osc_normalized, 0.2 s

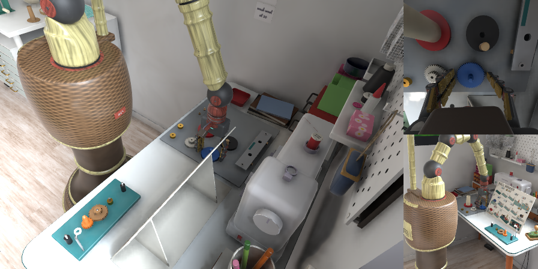R 584 69 781, 0 0 -100, 100 -6 0, 86. Base. Camera 821 -559 1542, -29 64 -71, 87 49 8

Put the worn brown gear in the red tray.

[-0.013, -0.010, 0.145, -0.003, -0.004, 0.000, 0.31, 0.000, 0.000, 0.000]
